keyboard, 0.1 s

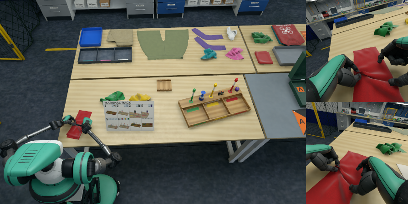R -615 1695 841, -48 87 9, 13 -4 99, 33, tips 15 13 125, 15 79 125, 6 44 74, -10 40 66, -21 39 60. L -701 1711 863, 42 91 3, 2 3 -100, 0, tips 16 -41 123, 17 -55 124, 7 -45 63, -10 -43 56, -22 -42 51. Base. Camera 1725, 0 84 53, 100 0 0

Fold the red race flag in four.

R> a1 s7 e3 j1 x1
